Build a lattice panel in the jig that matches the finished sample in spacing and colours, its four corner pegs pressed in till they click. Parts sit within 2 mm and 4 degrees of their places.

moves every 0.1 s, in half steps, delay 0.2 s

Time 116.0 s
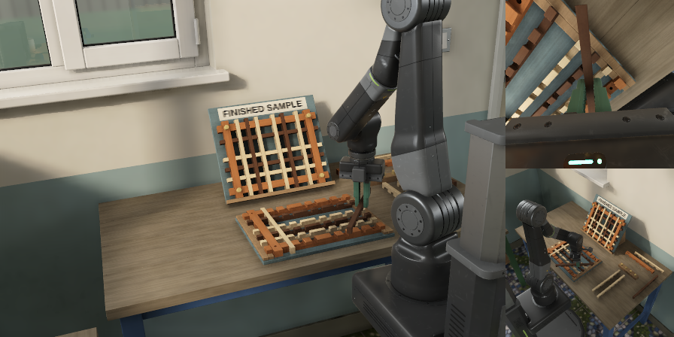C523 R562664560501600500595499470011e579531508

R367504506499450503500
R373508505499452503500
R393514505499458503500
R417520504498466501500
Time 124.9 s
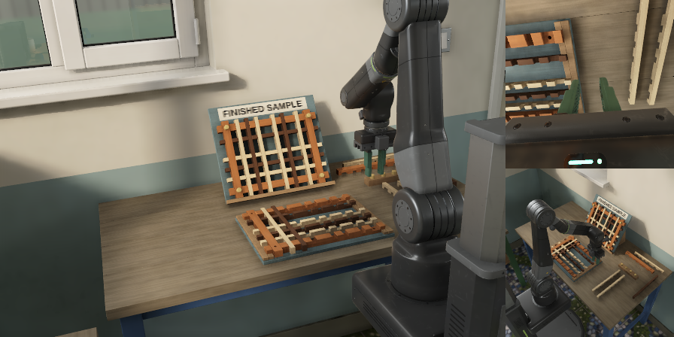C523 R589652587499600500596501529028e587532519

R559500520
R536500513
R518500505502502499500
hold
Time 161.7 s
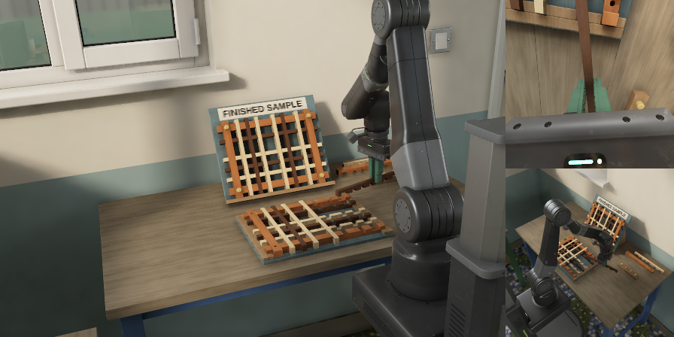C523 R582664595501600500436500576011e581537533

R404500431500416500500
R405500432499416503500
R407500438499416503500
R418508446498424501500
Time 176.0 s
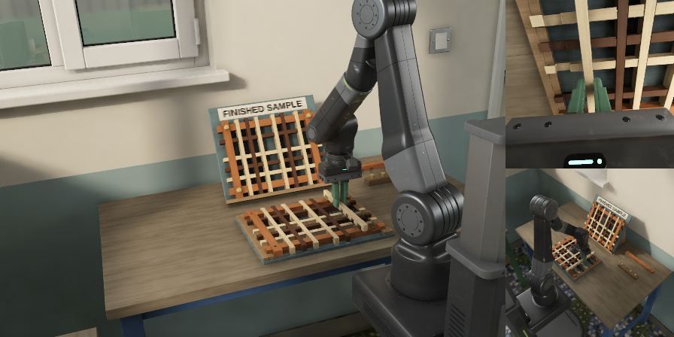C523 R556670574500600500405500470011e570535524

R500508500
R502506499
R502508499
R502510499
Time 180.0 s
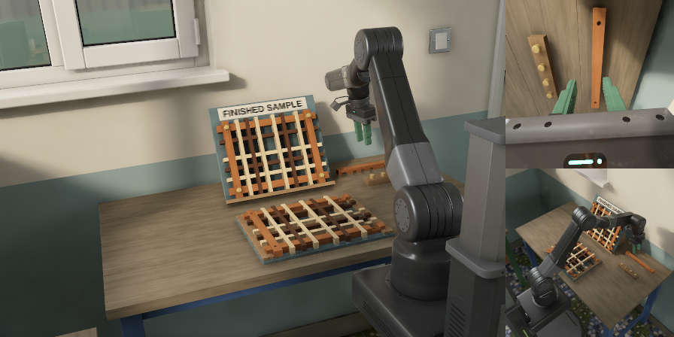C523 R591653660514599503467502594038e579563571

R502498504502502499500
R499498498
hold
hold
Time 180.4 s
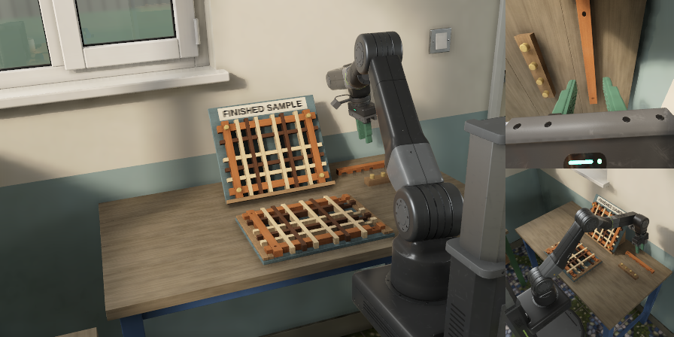C523 R592653662515599504471500596038e580564572

hold
hold
R498498496
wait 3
R510506502
R519518505
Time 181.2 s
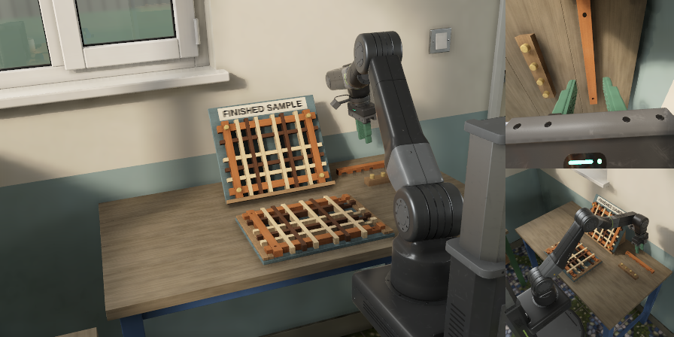C523 R591653662515599505471500596038e579564572

R527540508
R530558509
R530568509
R525570507
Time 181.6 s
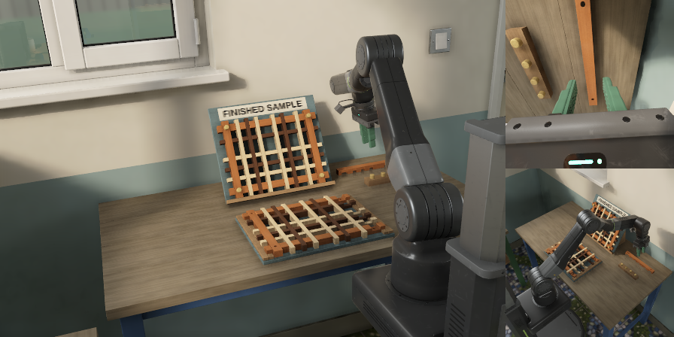C523 R597661664515599504470500596038e582568576

R518560505
R512546503
R509528500
R504514498
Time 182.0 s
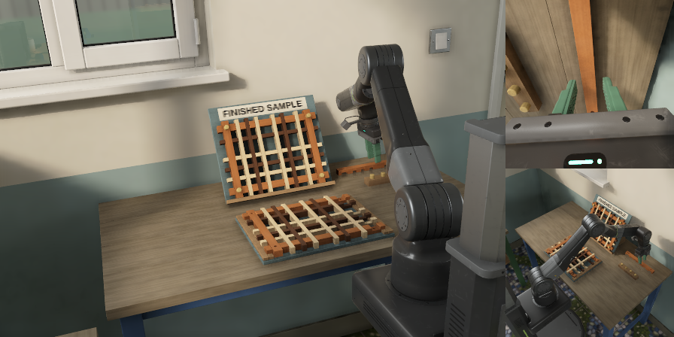C523 R601674665515599504471500596038e584574581

R501504497
hold
hold
hold
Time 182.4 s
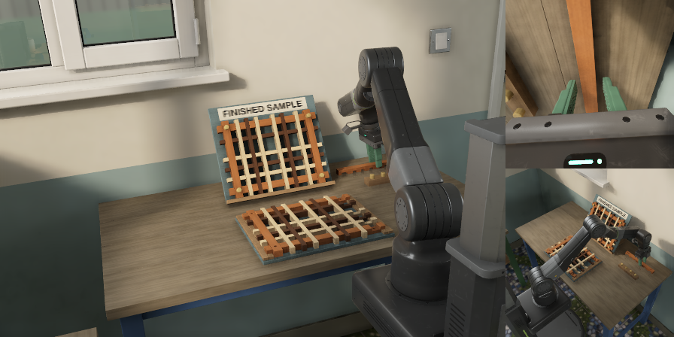C523 R602677665515599505471500596038e584575582

R499498498500500500462
hold
hold
hold
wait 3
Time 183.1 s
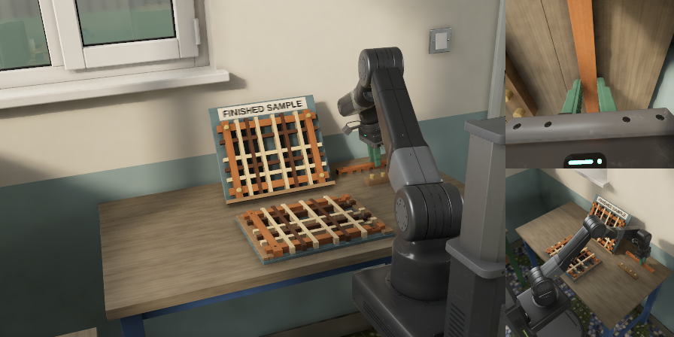C523 R602677665515599504471500596021e584575582

hold
R499488498
R501476497
R500456491500496500500
R499444478498490501500
R493448453498478501500
R488460427497464503500
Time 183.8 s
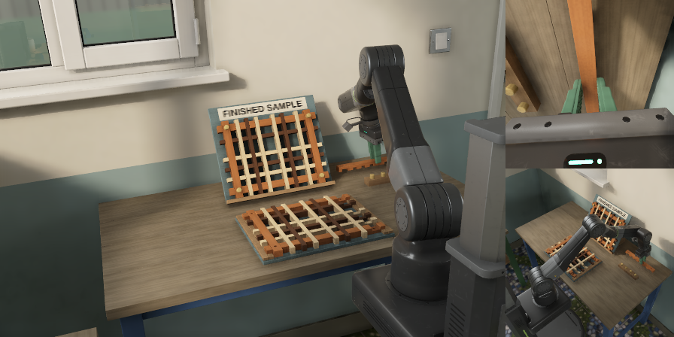C523 R602670664515599505468500595021e584570578

R480476400497452503500
R474490380497444503500
R462500368497440503500
R453502361497438503500
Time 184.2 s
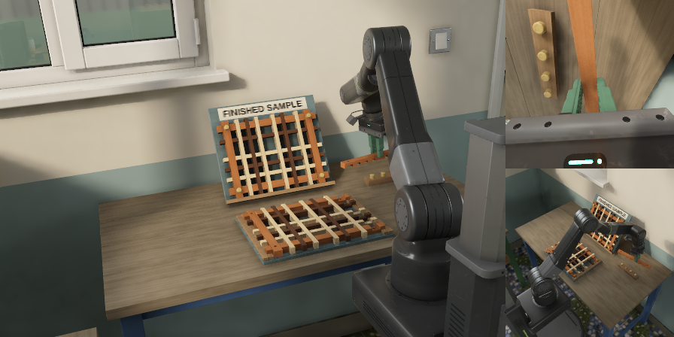C523 R599663647511599507442501581021e584554562

R451502362499438503500
R450498367499438503500
R448496370501438502500
R443496374501438502500
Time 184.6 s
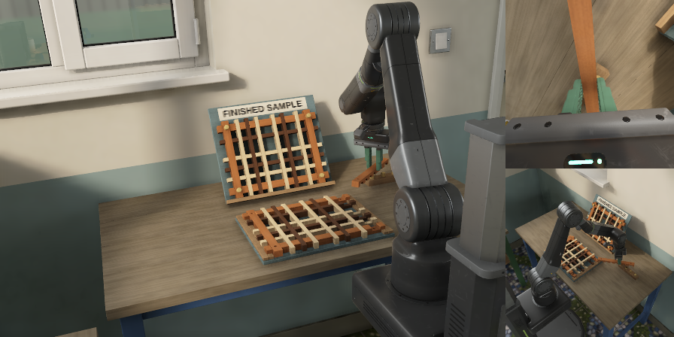C523 R589664618505599510411500546021e581541542

R438494379503438501500
R435496386503440501500
R438502403502446499500
R447508423502456499500
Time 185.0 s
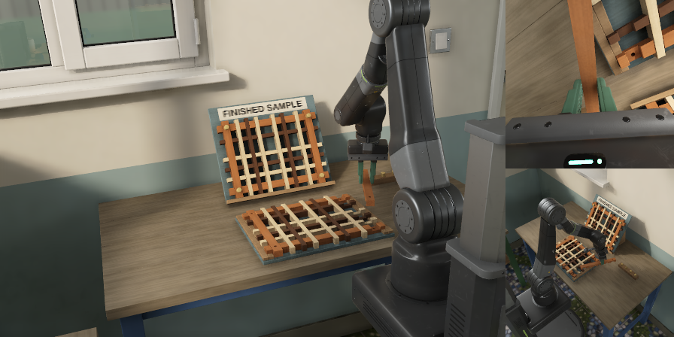C523 R576663591500599514400499501021e580534522

R462516449501470502500
R479522472501482502500
R489520490500492500500
R497512497
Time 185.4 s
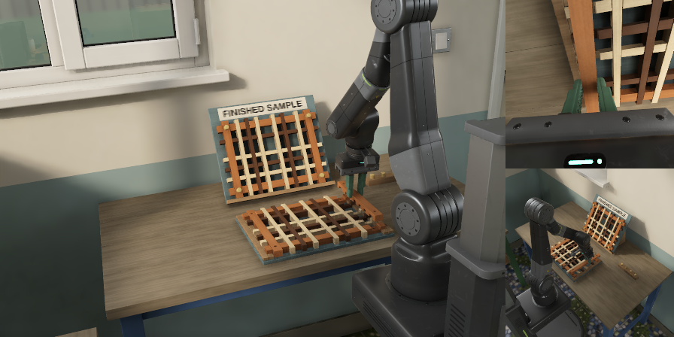C523 R566666577496599514404500472021e578532517

hold
hold
hold
hold
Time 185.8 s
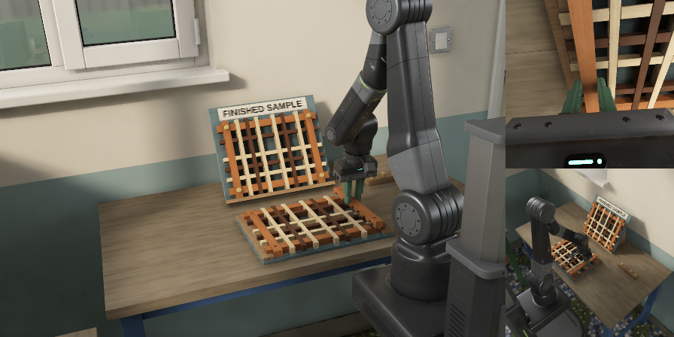C523 R565668576496599514404500470021e577533518

hold
R501500502
hold
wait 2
R500502500
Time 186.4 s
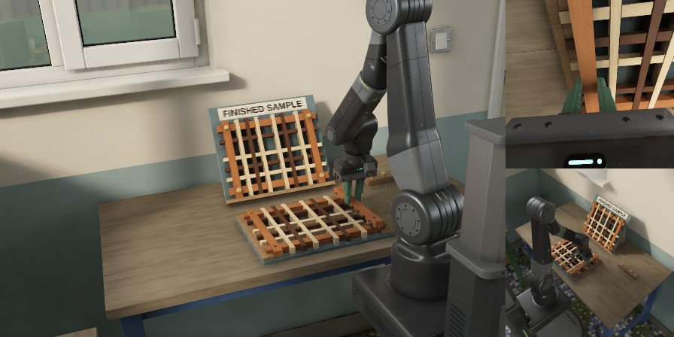C523 R565668576496599514404500471021e577533518

R500506500
R500508500
R502510499
R502510499
R502508499
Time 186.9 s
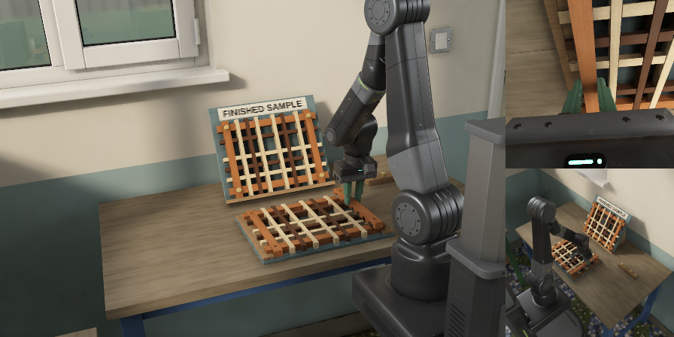C523 R565670576496599514404500471021e576533520

R500508500
R500508500
R500510500
R501510497
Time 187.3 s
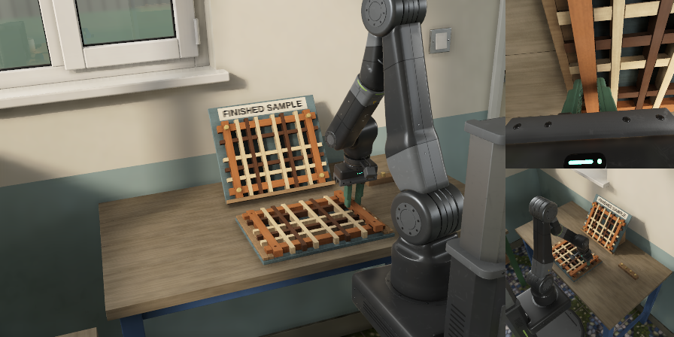C523 R566672577496599514404500471021e575534522

R502510499
R502510499
R502508499
hold
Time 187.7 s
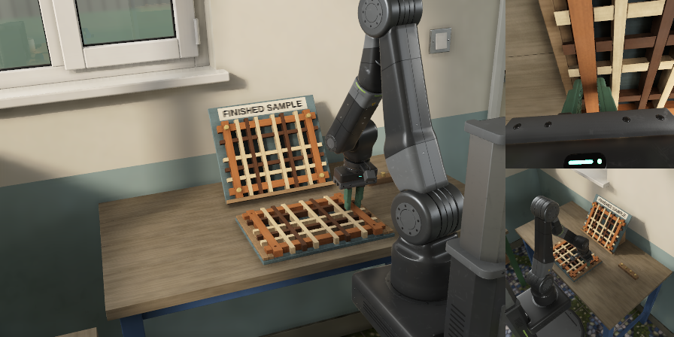C523 R566674577496599515404500471021e574535524

hold
R502502499
R502500499500500500515
R501500497500500500507
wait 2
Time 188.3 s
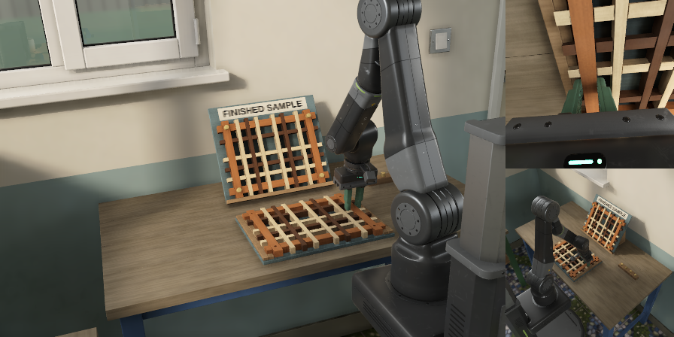C523 R566674576496599514404500471031e574535524

hold
hold
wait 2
R500488500
R501476502500502500500
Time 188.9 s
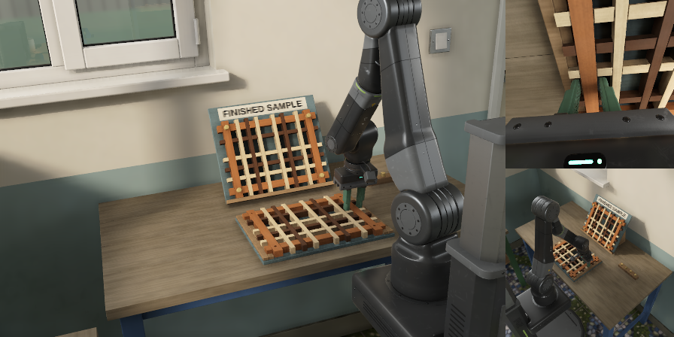C523 R566674576496599515404500471028e574535524

R502460505498510501500
R505450511497522503500
R510454524496544506500
R519468538494566507500
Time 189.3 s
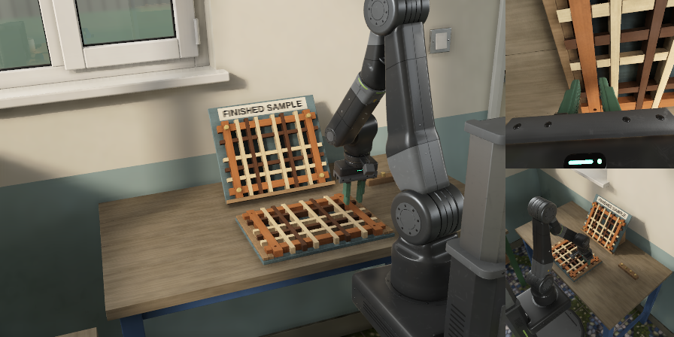C523 R566666578496599514402499478028e578533518

R524484551493586510500
R530494559493598510500
R530498563493602510500
R528498564492604508500
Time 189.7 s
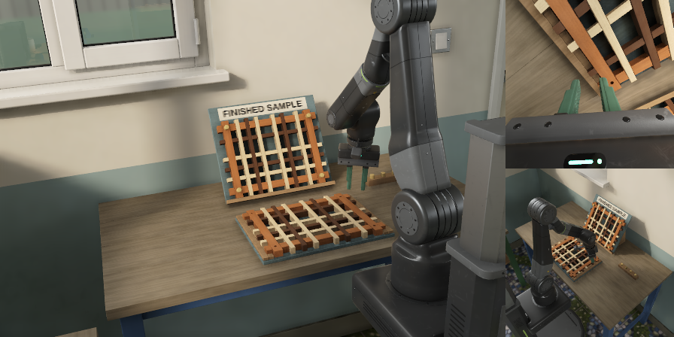C523 R571662588497599511408493538028e580533522

R530498563492604508500
R530498563492604508500
R530498563493606505500
R530500563493606505500
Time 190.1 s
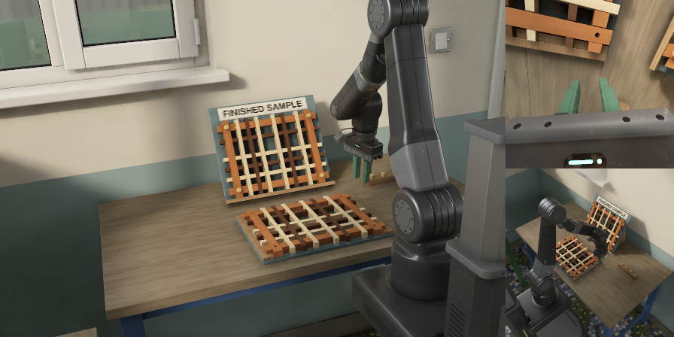C523 R577662602498600507462492592028e580537533

R530500563495604502500
R530500563495604502500
R530500563495606502500
R531498561496604502500
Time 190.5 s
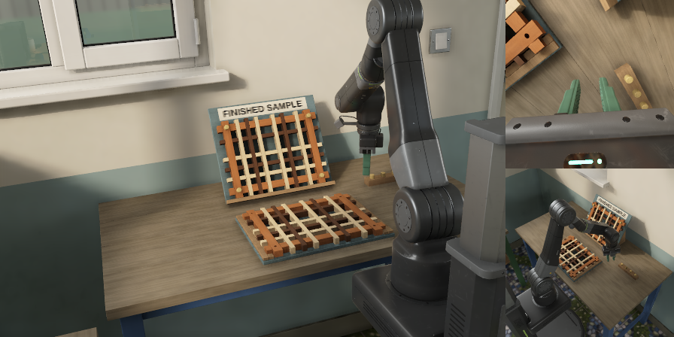C523 R584662616499600503539497592028e581542544

R527500552496594500500
R520500541497580499500
R513500529497556499500
R509500516500534500500
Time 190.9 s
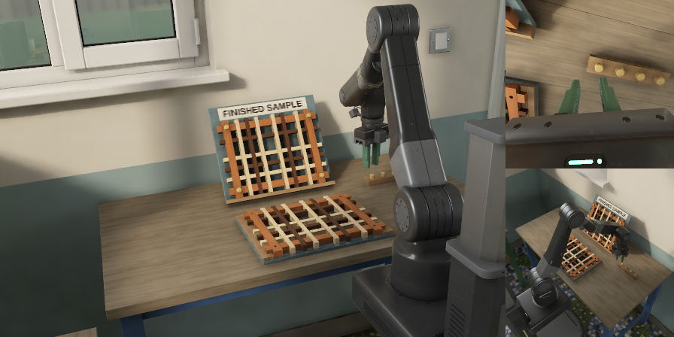C523 R590662629500600500592500540028e583548554

R505500507500518500500
hold
R499498498
hold
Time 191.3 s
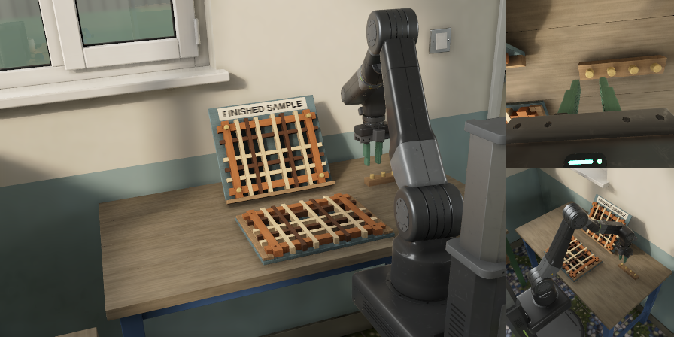C523 R591662631500600499596500529028e584549556

hold
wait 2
R498498496
hold
hold
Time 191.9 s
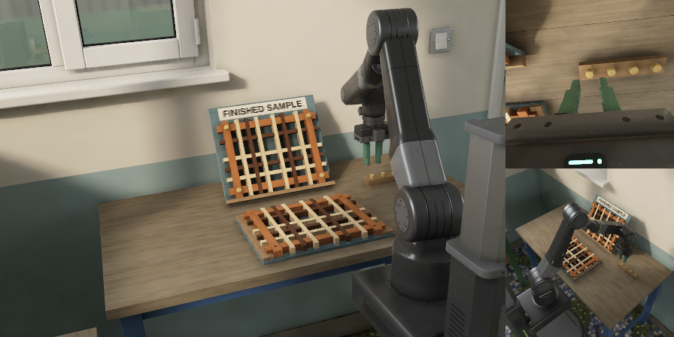C523 R591662630500600499596500529028e584549556

hold
R501506497
R502516499
R502528499
R501536497
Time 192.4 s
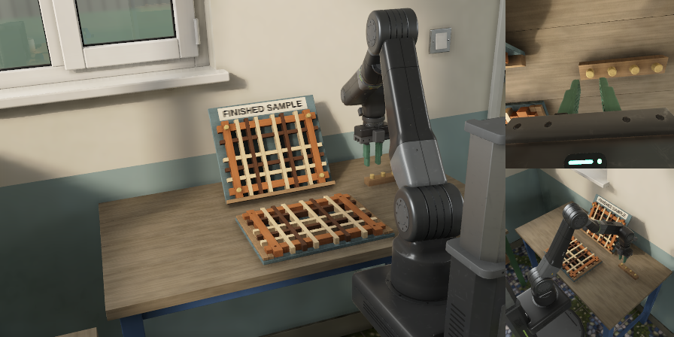C523 R591664630500600499596500529028e584550557

R501536497
R501532497
R499524498
R499514498
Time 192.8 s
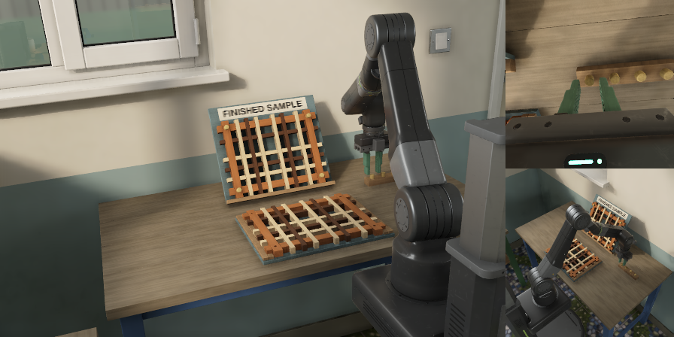C523 R591672631500600499596500529028e583553561

hold
hold
R499498498502500499472
R499500498
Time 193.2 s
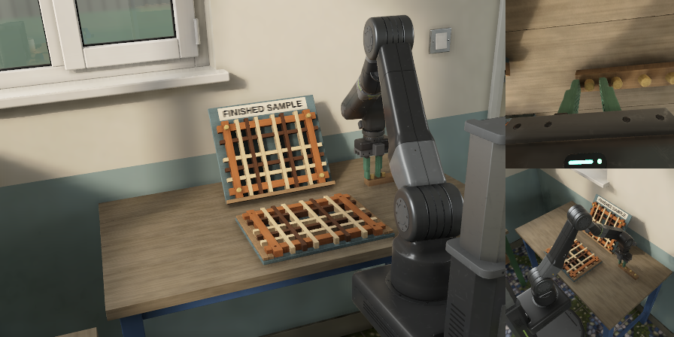C523 R591674630500600499596500529028e583554562

hold
hold
hold
hold
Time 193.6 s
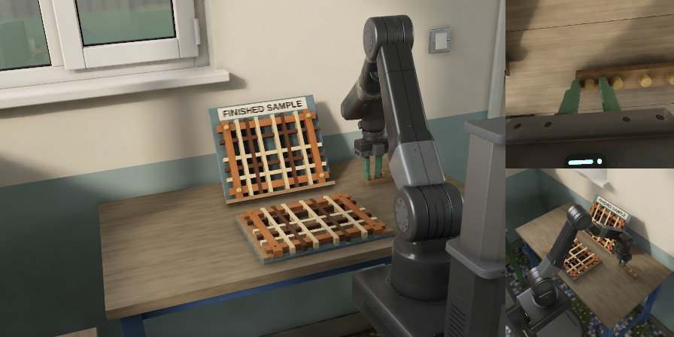C523 R591674630501600500596499530014e583554561

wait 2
R501488497
R499476498
R494458496
R483444492
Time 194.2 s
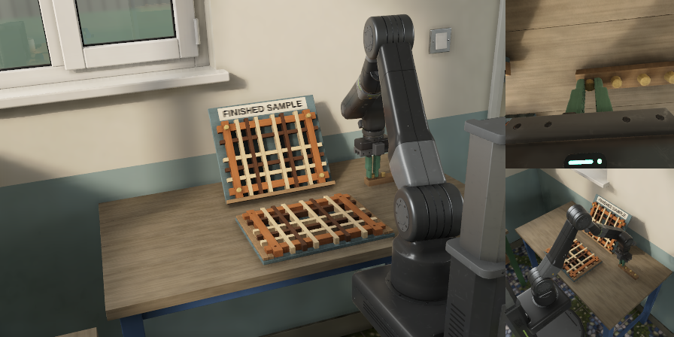C523 R591672630501600500596499529013e583553560

R465444480
R442458467
R417476449
R398490436
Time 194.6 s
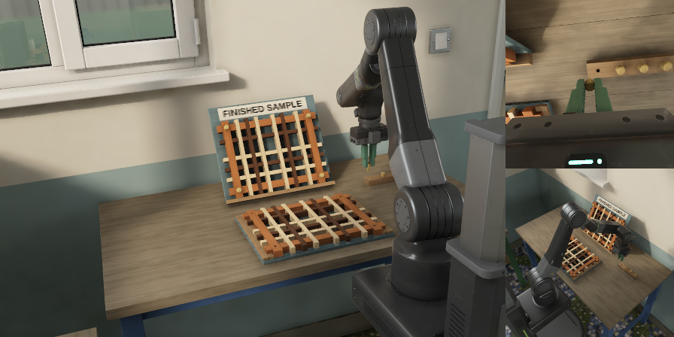C523 R584661627501600500596499529013e580547552

R385496432
R380498430
R380500430
R382502429
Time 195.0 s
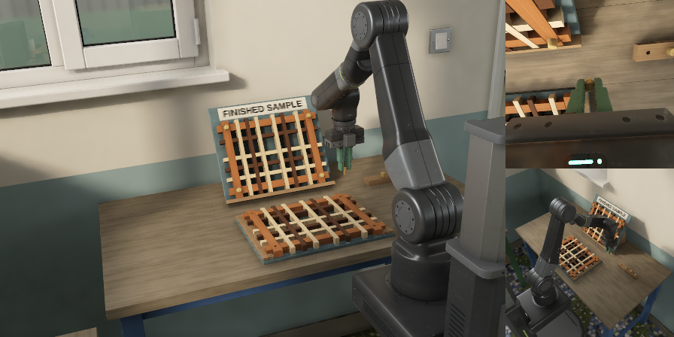C523 R560660613501600500596499529013e571543542

R381502428
R381500428
R381498428
R381498428
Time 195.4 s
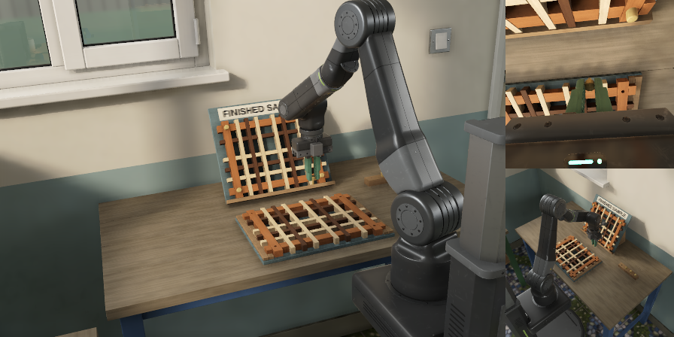C523 R534660598501600500596499529013e561541533

R381500428
R382504429
R398512436
R417518445
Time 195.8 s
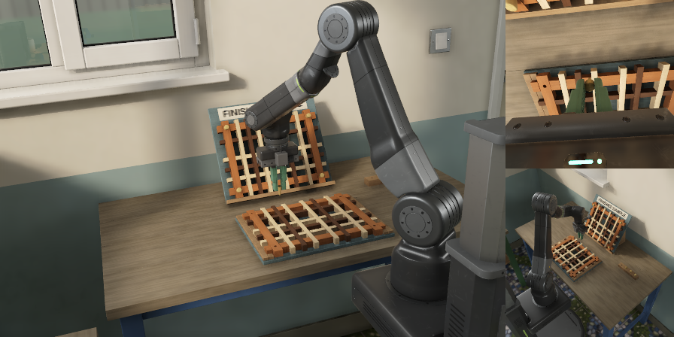C523 R508661582501600501596499529013e551542526

R443522464
R467524479
R485518491499500503500
R497510497
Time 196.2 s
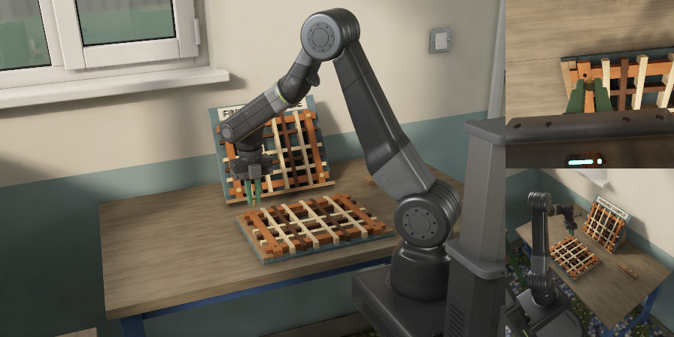C523 R494665574501600500596499530013e543546524

hold
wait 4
R504498500
hold
hold
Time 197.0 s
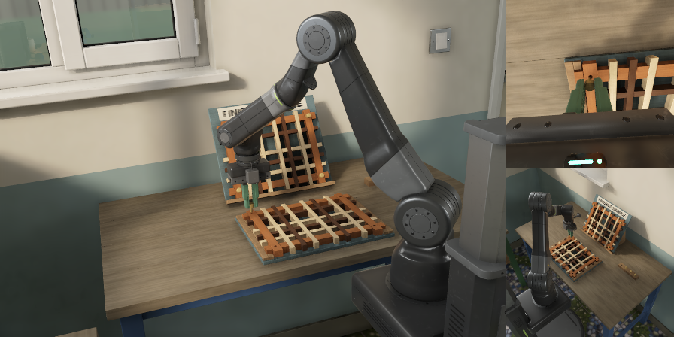C523 R494667574500600500596500530013e542546524

hold
R503500501
R503504501
R503508501
R502510499
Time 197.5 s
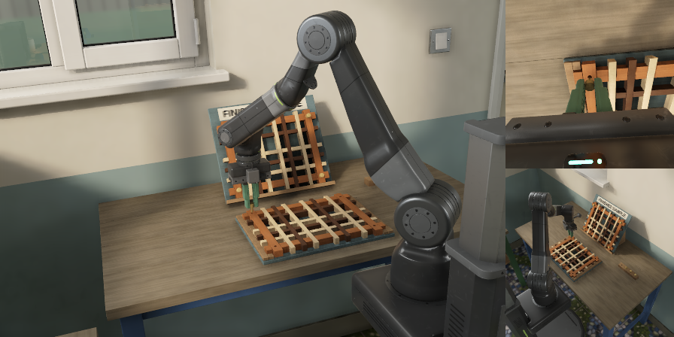C523 R494667574500600500596500530013e542546525

R502510499
R502510499
R503510501
R504512500
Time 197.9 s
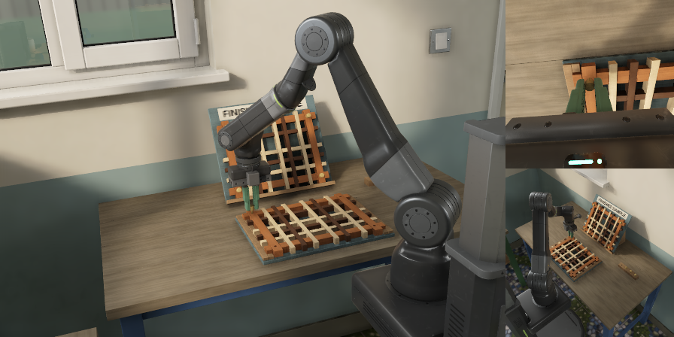C523 R494669574500600500596500530013e540547525

R504512500
hold
hold
R503498501
